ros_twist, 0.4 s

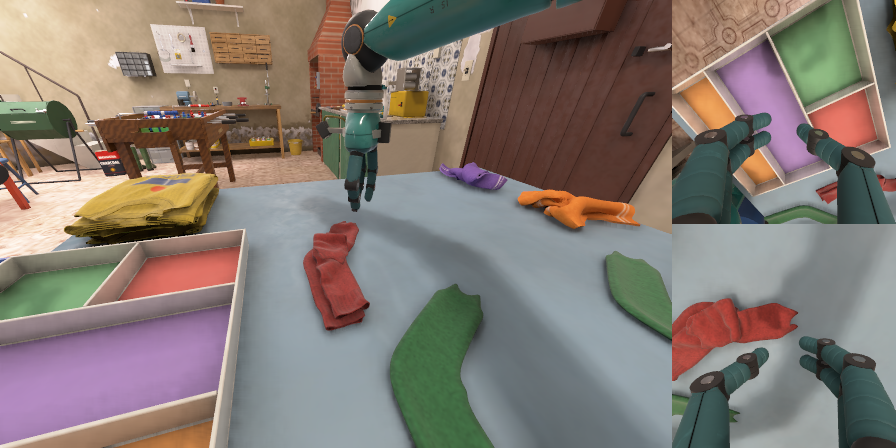R 594 -170 71, 0 0 -100, 82 -57 0, 33, tips 0 -26 146, 12 25 147, -12 25 147. L 419 241 143, 0 0 -100, 87 -50 0, 27, tips 0 23 146, 12 -22 147, -12 -22 147. Base. Head -14 29. Camera 196 -23 243, 85 -22 -48, -25 -97 0

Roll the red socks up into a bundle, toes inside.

right_twist: {linear: {x: 0.032, y: 0.027, z: -0.052}, angular: {x: 0.00, y: 0.00, z: 0.07}}
right_gripper: {position: 0.034}
right_thumb: {thumb_x: 0.000, thumb_y: 0.000, thumb_z: 0.000}
right_index: {index_x: 0.000, index_y: 0.000, index_z: 0.000}
right_middle: {middle_x: 0.000, middle_y: 0.000, middle_z: 0.000}
left_twist: {linear: {x: 0.000, y: 0.000, z: 0.000}, angular: {x: 0.00, y: 0.00, z: 0.00}}
left_gripper: {position: 0.027}
left_thumb: {thumb_x: 0.000, thumb_y: 0.000, thumb_z: 0.000}
left_index: {index_x: 0.000, index_y: 0.000, index_z: 0.000}
left_middle: {middle_x: 0.000, middle_y: 0.000, middle_z: 0.000}
cmd_vel: {linear: {x: 0.000, y: 0.000}, angular: {z: 0.000}}
head: {pan: 0.00, tilt: 0.00}
